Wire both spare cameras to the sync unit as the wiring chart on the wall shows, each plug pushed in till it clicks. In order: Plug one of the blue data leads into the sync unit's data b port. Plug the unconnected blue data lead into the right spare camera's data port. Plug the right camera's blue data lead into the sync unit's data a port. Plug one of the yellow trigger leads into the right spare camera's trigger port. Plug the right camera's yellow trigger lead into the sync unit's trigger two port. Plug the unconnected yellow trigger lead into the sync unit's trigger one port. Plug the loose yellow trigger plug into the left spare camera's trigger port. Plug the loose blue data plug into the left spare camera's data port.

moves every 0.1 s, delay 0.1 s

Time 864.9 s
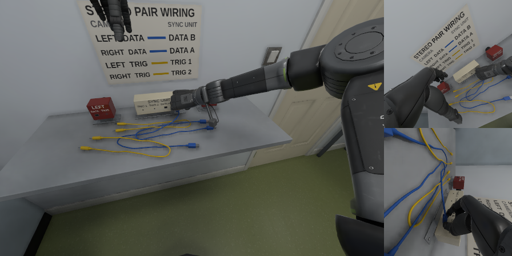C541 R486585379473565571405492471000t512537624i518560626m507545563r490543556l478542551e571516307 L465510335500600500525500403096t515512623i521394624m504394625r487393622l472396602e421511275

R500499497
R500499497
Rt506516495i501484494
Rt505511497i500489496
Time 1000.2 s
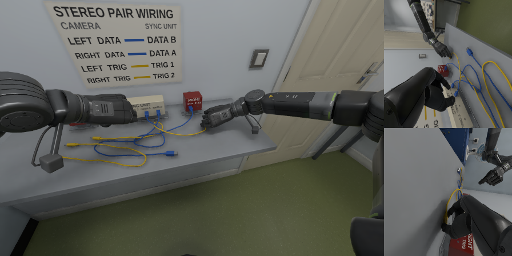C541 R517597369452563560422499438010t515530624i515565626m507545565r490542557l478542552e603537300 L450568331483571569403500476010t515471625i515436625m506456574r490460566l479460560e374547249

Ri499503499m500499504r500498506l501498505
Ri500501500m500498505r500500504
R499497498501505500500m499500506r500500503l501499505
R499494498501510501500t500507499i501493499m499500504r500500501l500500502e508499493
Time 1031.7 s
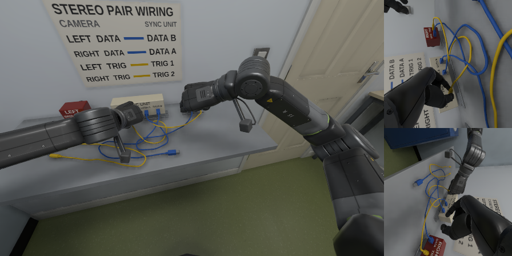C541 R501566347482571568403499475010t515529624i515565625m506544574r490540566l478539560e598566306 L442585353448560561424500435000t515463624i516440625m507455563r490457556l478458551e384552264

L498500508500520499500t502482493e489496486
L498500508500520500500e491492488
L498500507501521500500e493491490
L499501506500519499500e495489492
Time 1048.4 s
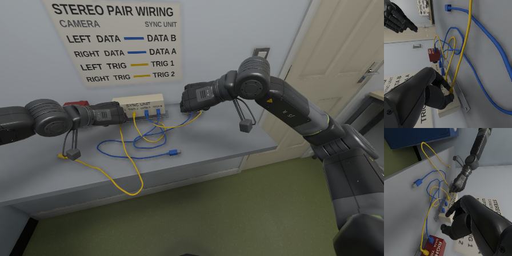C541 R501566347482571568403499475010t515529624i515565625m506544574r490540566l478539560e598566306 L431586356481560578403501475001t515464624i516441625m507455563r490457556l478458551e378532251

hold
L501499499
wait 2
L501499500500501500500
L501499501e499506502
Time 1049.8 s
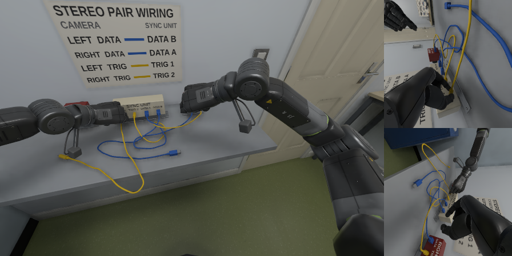C541 R501567347482571568403499475010t515529624i515565625m506544574r490540566l478539560e598566306 L430587359482560577403501476001t516464624i516441625m507455563r490457556l478458551e378536253

L499499503t500490497i501509497
L499499502t500489496i502511496
Lt500487496i502513496
Lt500486495i502515495
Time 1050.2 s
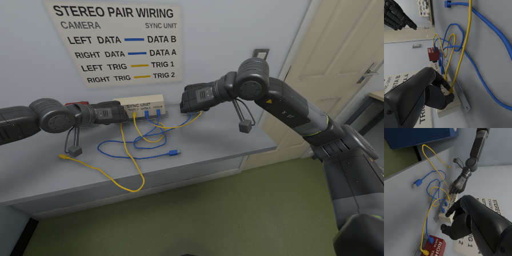C541 R501567348482571568403499475010t515529624i515565625m506544574r490540566l478539560e598566306 L430587360482560578403501476000t516463623i516441625m507455563r490457556l478458551e378536253

Lt501484494i503516493
L500499500499500500500t500492497i501508497
L500499500497500499500t501500500i500499500
L500499500495499499500t500501500
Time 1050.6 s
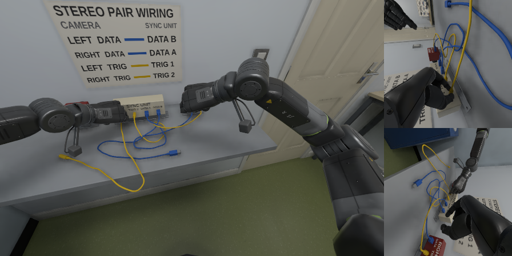C541 R501567347482571568403499475010t515529624i515565625m506544574r490540566l478539560e598566306 L430587360482562576403501476001t516464623i516441625m507455563r490457556l478458551e378537253

L500499500494499498500t500502500i500498500
L501499500495499499500
hold
hold
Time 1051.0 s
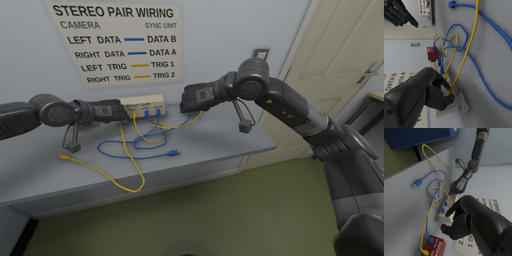C541 R501567347482571568403499475010t515529624i515565625m506544574r490540566l478539560e598566306 L430587360482567572403501475005t516466624i516439625m507455563r490457556l478458551e379537254

hold
hold
L501499499
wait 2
Lt499502501i500503501m499502512r500502510l501503509
L500500499
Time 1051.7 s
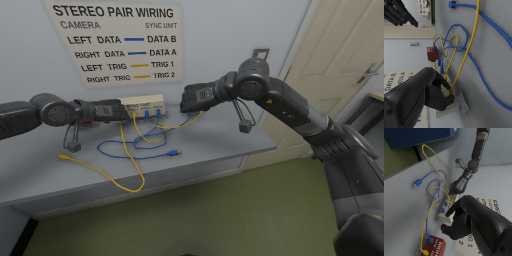C541 R501567347482571568403499475010t515529624i515565625m506544574r490540566l478539560e598566306 L430587360482567572403501475004t515468624i516440626m506457569r490459561l479460555e379537254

Li500505500
Li501507500
Lt500498499i500503499
Lt501485496i502514494m500500498r500500499l500500499
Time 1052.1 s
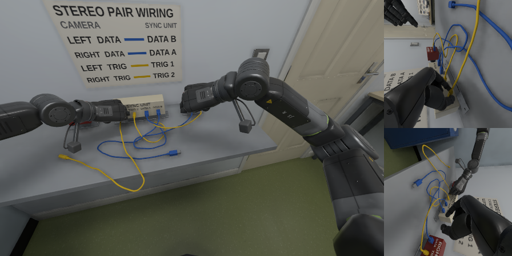C541 R501567347482571568403499475010t515529624i515565625m506544574r490540566l478539560e598566306 L430587360482567572403501475004t515469625i516443627m506457575r490459566l479461559e379537254

Lt503473490i505525487m500500497r500500497l500500497
Lt505465484i507532481m500500497l501500497
Li507531482m500500497r500500497
Li507532482m500500497r500500497l501499497
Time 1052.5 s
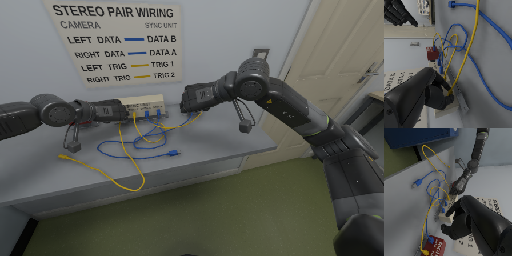C541 R501567347482571568403499475010t515529624i515565625m506544574r490540566l478539560e598566306 L430587360482567572403501475000t515466624i516445625m506456571r490459563l479461557e379537254

Lm500500497
L500498499m500500497r500500497l500500498
L499498500m500500497r500499497l500500498
L499498502
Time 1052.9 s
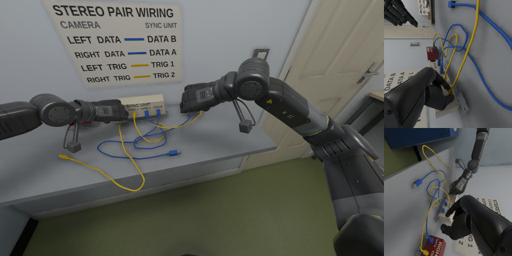C541 R501567347482571568403499475010t515529624i515565625m506544574r490540566l478539560e598566306 L430587360482567572403501475000t515465624i516445625m506456567r490459559l479460554e379537254

L499498503m500500497r500499498l500499498
L498498505
L497499507m500500497r500499498l500499499
L497499508
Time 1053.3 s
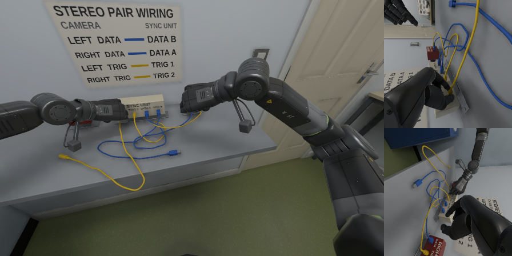C541 R501567348482571568403499475010t515529624i515565625m506544574r490540566l478539560e598566306 L430587361482567572403501475000t516465624i516445625m506456564r490458557l478459551e379538256

L496498509
L496498509m500499499r499499499l500499499
hold
hold
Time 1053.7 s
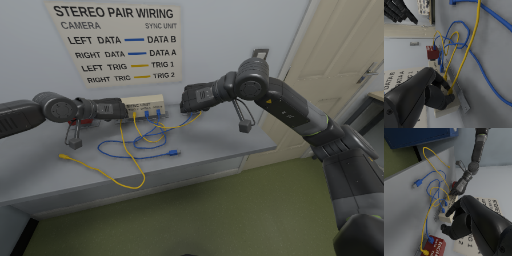C541 R501567348482571568403499475010t515529624i515565625m506544574r490540566l478539560e597567307 L429587363482567572403500475000t517465624i516445625m506455563r490457556l478458551e379539257

L498498503
L500498497
L501498495
hold
hold
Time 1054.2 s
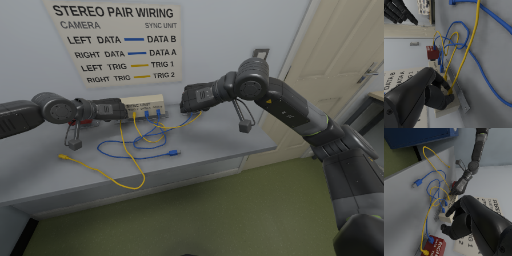C541 R501567347482571568403499475010t515529624i515565625m506544574r490540566l478539560e598566306 L430587361482567572403501475001t516465624i516444625m506455563r490457556l478458550e379538255

hold
Lt501483494i503518493
Lt501500500i500501500
Lt500501500i500499500
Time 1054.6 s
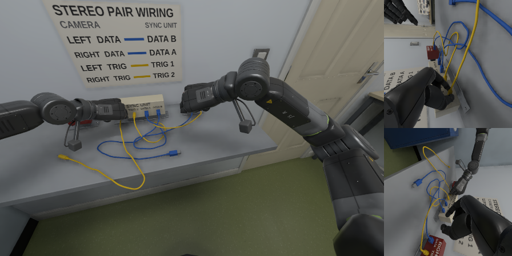C541 R501567347482571568403499475010t515529624i515565625m506544574r490540566l478539560e598566306 L430587361482567572403501475001t515465624i516444626m506455563r490457556l478458550e379538255

Lt501501500
Lt501501499i500499499
Lt501502499i500498499
Lt500506500i499493499m500502503r500502504l500501503
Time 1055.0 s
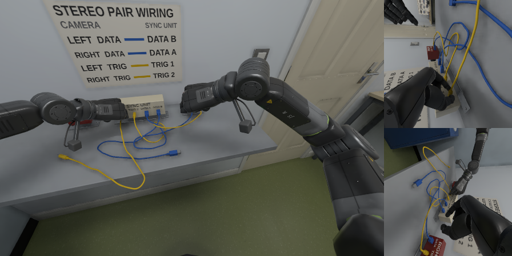C541 R501567347482571568403499475010t515529624i515565625m506544574r490540566l478539560e598566306 L430587361482567572403501475005t516468623i516441625m506455563r490457556l478458550e379538255

Li499492500m500502505r500501504
Lt499502501i499495500m500501508r500502507l501502506
Ll501501503
L500498498i500501500m500500504r500500504l501502503
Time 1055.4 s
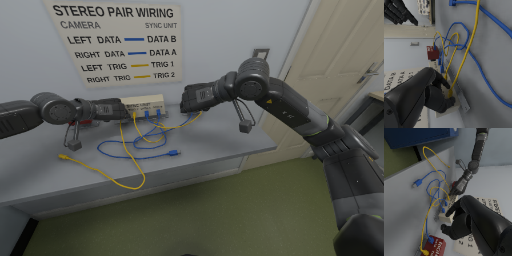C541 R501567347482571568403499475010t515529624i515565625m506544574r490540566l478539560e598566306 L430587361482567572403501475012t515473624i515434625m506457570r490459562l478460556e379538255

L500495498t500499500m500500502r500500502l501501503
L501491496500499500500m500500502r500500502e502491498
L503487492500497500500m500500502r500500502
L504484487500493500500
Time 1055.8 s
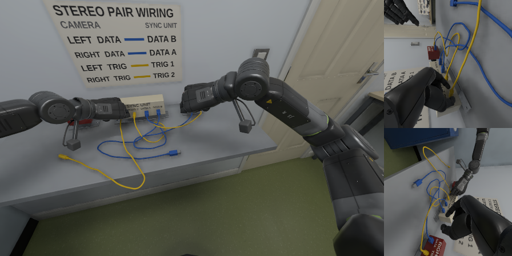C541 R501567347482571568403499475010t515529624i515565625m506544574r490540566l478539560e598566306 L430584360481567572404501473011t515472624i515434625m506457573r490459565l479461559e379535254

L505483483500488501500m500499502r500500501l500500501e503474490
L503485481501485501500m500499501
L496491480501482501500
L488496479502481501500
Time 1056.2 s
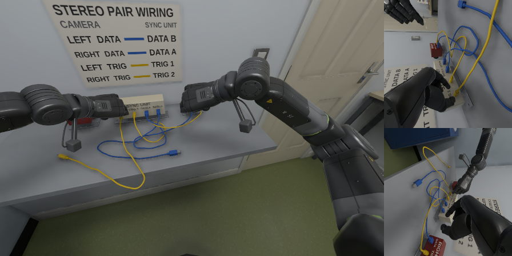C541 R501567347482571568403499475010t515529624i515565625m506544574r490540566l478539560e598566306 L430579353467566568410500456011t515472624i515435625m506457574r490459566l479461560e379528250

L483499479502480501500
L480501478502480501500
L480502477501480501500
L480502476501480501500
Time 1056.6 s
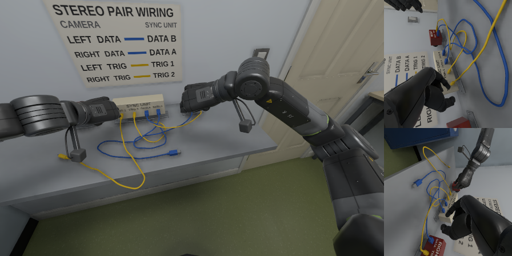C541 R501567347482571568403499475010t515529624i515565625m506544574r490540566l478539560e598566306 L423579345451564559423500436011t515472624i515435625m506457574r490459566l479461560e376531245

L480502476501480502500e497500494
L479502477501480502500e498498495
L478502477501480502500e498500496
L477501477501480501500e498501496
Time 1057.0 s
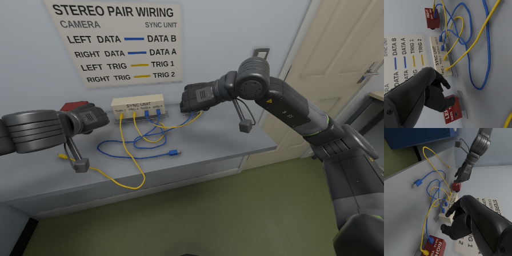C541 R501567347482571568403499475010t515529624i515565625m506544574r490540566l478539560e598566306 L413580334434562543445500416011t515472624i515435625m506457574r490459566l479461560e374531243

L477503476501481501500e498502496
L478505477501482501500e499500497
L480510478501485502500
L482513481500490501500
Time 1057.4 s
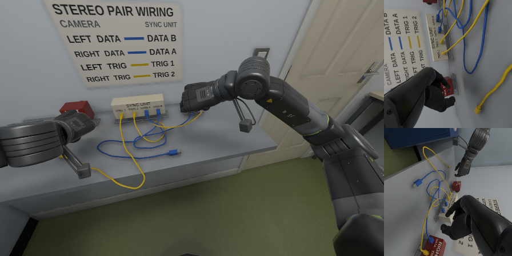C541 R501566347482571568403499475010t515529624i515565625m506544574r490540566l478539560e598566306 L405582326426561529465501406011t515472624i515435625m506457574r490459566l479461560e373532241

L484518482500495501500
L486519484
L491515488
L495509493
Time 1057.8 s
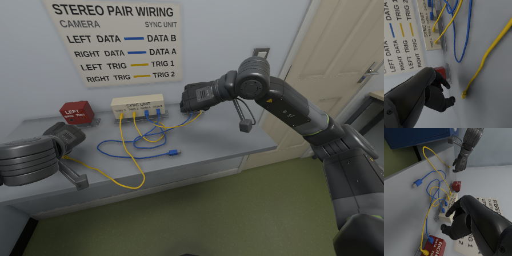C541 R501566347482571568403499475010t515529624i515565625m506544574r490540566l478539560e598566306 L399589319424560524471501404011t515472624i515435625m506457574r490459566l479461560e370537236

L498503497
hold
L501499499
L501499499
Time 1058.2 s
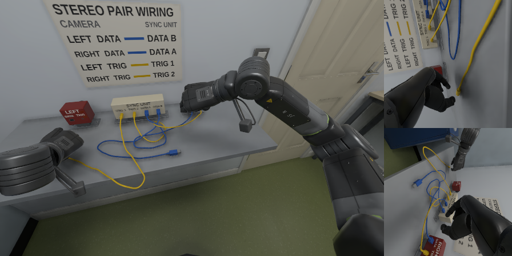C541 R501566347482571568403499475010t515529624i515565625m506544574r490540566l478539560e598566306 L398591318423560524471501404011t515472624i515435625m506457574r490459566l479461560e370538235

hold
L499504500
L497509501
L496514501
L496514500
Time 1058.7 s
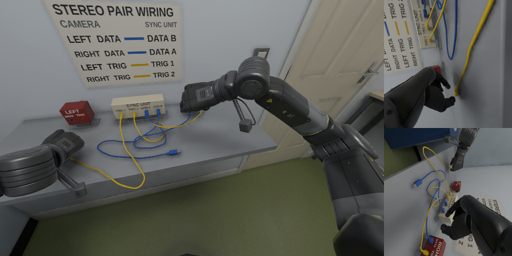C541 R501566347482571568403499475010t515529624i515565625m506544574r490540566l478539560e598566306 L397595319423560524471501404011t515472624i515435625m506457574r490459566l479461560e369539236

L497512500
L498509500
hold
L500503499499500499500
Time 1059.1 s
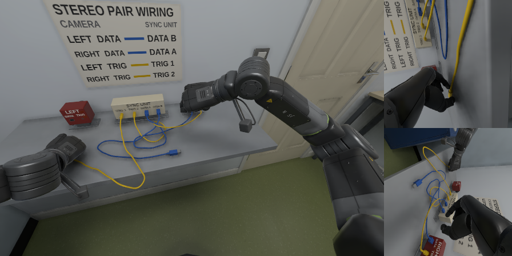C541 R501566347482571568403499475010t515529624i515565625m506544574r490540566l478539560e598566306 L396597319423559524471501404011t514472624i515435625m506457574r490459566l479461560e369541237

hold
Lt502500500
hold
Lt501495500i500503500
Li500504500
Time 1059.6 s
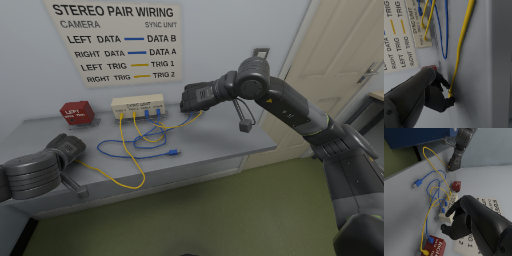C541 R501566347482571568403499475010t515529624i515565625m506544574r490540566l478539560e598566306 L396597320424560524471501404009t514470624i515435625m506457574r490459566l479461560e369541236

Lt501495500
Lt501495500i501505500
Lt501495500i501506500
L499503498t501495500i501506500
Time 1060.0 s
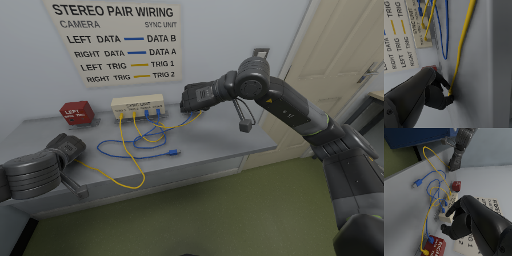C541 R501566347482571568403499475010t515529624i515565625m506544574r490540566l478539560e597566306 L396597320424560524471502404003t514465625i515437626m506456574r490459566l479461560e369541236

Lt501495500i501508499
Lt501500500
L499502498t501494498i502510497r500500499l500499499
L498500498t502487495i503517494m500500497r500500497l501500498
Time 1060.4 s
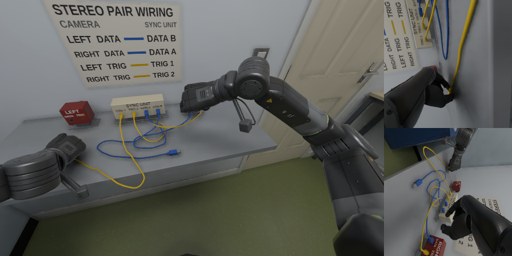C541 R501566347482571568403499475010t515529624i515565625m506544574r490540566l478539560e597566306 L396597320424560524471502404000t515463624i515439626m506456574r490459566l478461559e369541236

L498497500499501500500t502481492i504522491l501500497e500496498
L497491504499506500500t502482493m500500497r500500497l501499497e498494490
L497485510500512500500t502483494i503518493m500500497r500500497l501500497
L496482514500517500500t501489496i502512496m500500497r500500497l501500498
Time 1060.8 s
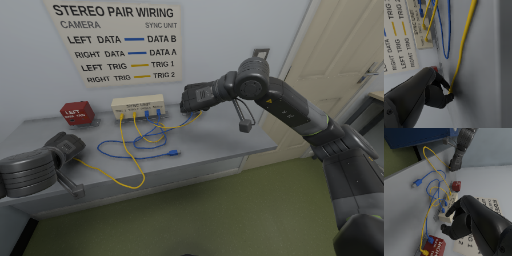C541 R501566347482571568403500475010t515529624i515565625m506544574r490540566l478539560e598566306 L395594322426560529464501407000t515463624i516441626m506456570r490459562l479460556e368540233

L495481518500520500500t501490497i502510497m500500497r500500497l500500498
L495483521500521500500t501488496i502512496m500500497r500499497l500500498
L497485524500521500500t501486495i502514495m500500497l500500498
L501488525501521500500t502484494i503516494m500500497r500499497l500499498e499500496
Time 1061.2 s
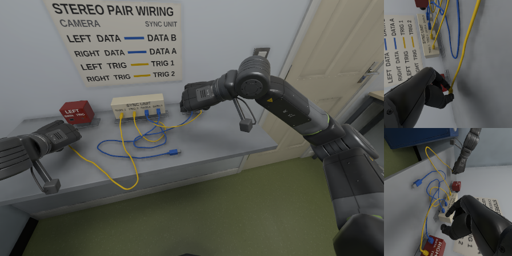C541 R501566347482571568403500475010t515529624i515565625m506544574r490540566l478539560e598566306 L394588332438560550437500422000t515463624i516441626m507456566r490459558l479461553e367539226

L504491524501522500500t502483494i503518494m500500497e500500500
L504493523500522499500t502481493i503520493r500499498e501497503
L503494520500521500500m500499498l500499499e502497506
L502495515500518500500r500499499e502497506
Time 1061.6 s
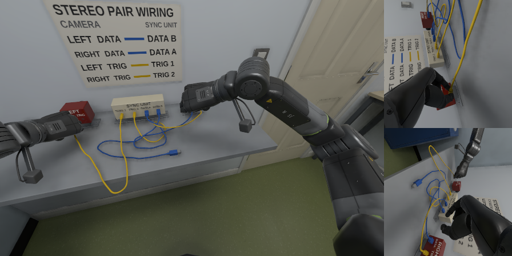C541 R501566347482571568403500475010t515529624i515565625m506544574r490540566l478539560e598566306 L395586342455561566418500443000t515463624i516441626m507455563r490458556l478459551e367539228

L501497510501516500500l500499499e501500504
L500498507501516500500e500504503
L499500506500516500500t502487496i503514495e497517503
L499500505500516500500t501491498i501509497e497524504
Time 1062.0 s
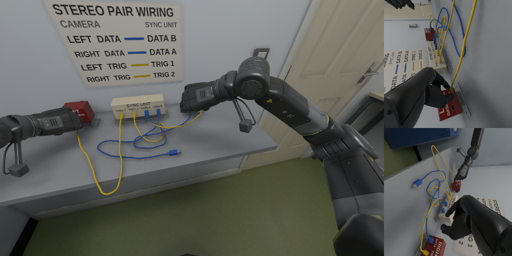C541 R501566347482571568403500475010t515529624i515565625m506544574r490540566l478539560e598566306 L396585345470561573408500461000t515463624i516441626m507455563r490457556l478458551e367541229

L500500504500514500500t502490497i502510496e498524504
L501500504501512500500t502488496i502512496e499518505
L501498503501508500500t501491497i501509497e500510504
hold
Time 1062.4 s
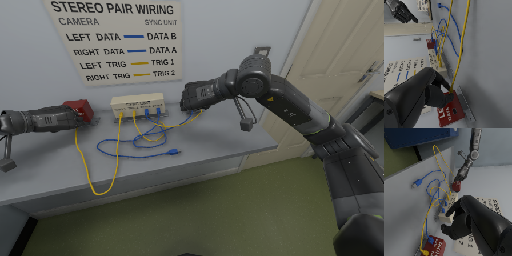C541 R501566347482571568403500475010t515529624i515565625m506544574r490540566l478539560e598566306 L396585347480560577403501474000t515463624i516441626m507455563r490457556l478458551e367547230

L502499499i501510497
hold
hold
hold
L499499501
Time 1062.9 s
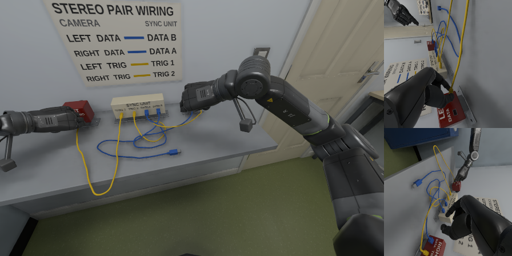C541 R501566347482571568403500475010t515529624i515565625m506544574r490540566l478539560e598566306 L396585347480560577403501475001t515463624i516441626m507455563r490457556l478458551e367548230

L498500503
hold
hold
hold
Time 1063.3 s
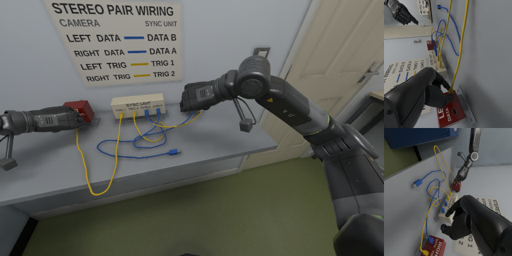C541 R501566347482571568403500475010t515529624i515565625m506544574r490540566l478539560e598566306 L395586348480560577403501475001t515463624i516441626m507455563r490457556l478458551e367548231

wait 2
L500498500
L499497500
L500497501
hold
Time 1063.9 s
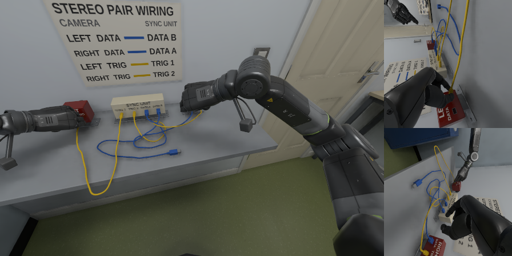C541 R501566347482571568403500475010t515529624i515565625m506544574r490540566l478539560e598566306 L395585348480560577403501475001t515463624i516441626m507455563r490457556l478458551e367548231

L501499501
L500499502
L499499503
L499498504
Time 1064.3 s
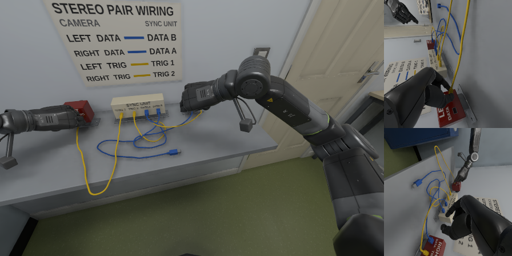C541 R501566347482571568403500475010t515529624i515565625m506544574r490540566l478539560e598566306 L395586349480560577403501475000t515463624i516441626m507455563r490457556l478458551e367548232

L499499504
L500499504t500490497i502511497
Lt500488496i502513496
Lt500486495i502515495
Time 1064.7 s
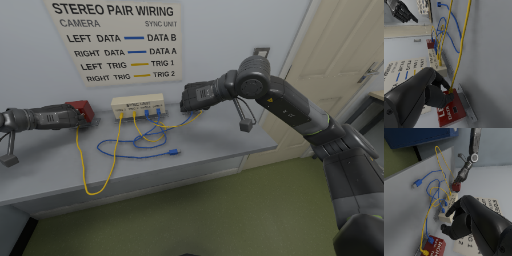C541 R501566347482571568403500475010t515529624i515565625m506544574r490540566l478539560e598566306 L394585351481560577403501475000t516463624i516441626m507455563r490457556l478458551e368549234

Lt500485494i502516494
Lt500483494i503518493
Lt501481493i504520492
hold
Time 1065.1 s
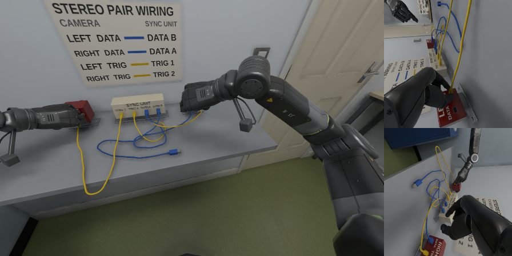C541 R501566347482571568403500475010t515529624i515565625m506544574r490540566l478539560e598566306 L394585351481560577403501475000t515463624i516441626m507455563r490457556l478458551e368549234

L500500500499500500500t500490497i501510497
L500500500496500499500t500501500i498500500
L501500500494500499500i498499500
L501499500494500498500t500502500i499499500
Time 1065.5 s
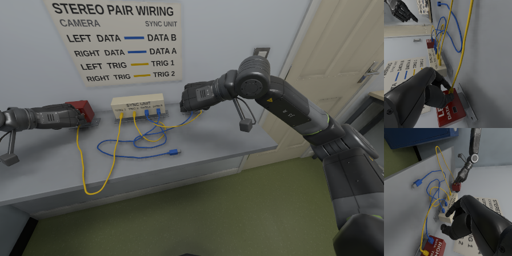C541 R501566347482571568403500475010t515529624i515565625m506544574r490540566l478539560e598566306 L394586351481564575403501475002t515464624i516440626m507455563r490457556l478458551e368548235

L501500499495500499500t500502500i499498500
L501499499t500502500i499497500
Lt501503499i500497499
Lm500500501r500500501
